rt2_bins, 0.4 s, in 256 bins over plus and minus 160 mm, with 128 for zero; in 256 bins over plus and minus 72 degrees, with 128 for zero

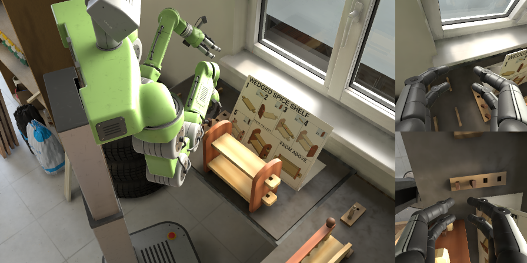R 392 212 956, 3 7 -100, 97 25 5, 22, tips 18 -19 147, 18 19 146, -18 19 146, -18 -20 147. L 503 417 1128, 69 -8 -72, -2 -100 9, 44, tips 18 30 147, 18 -30 147, -18 -30 147, -18 30 146. Base. Camera -80 -907 2201, 24 63 -74, 92 -38 -3

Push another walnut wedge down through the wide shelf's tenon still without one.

0 123 139 80 117 130 135 209 128 128 128 128 128 128 128 128 128 128 128 128 128 129 128 128 128 128 165 128 128 128 128 128 128 128 128 128 128 128 128 128 128 128
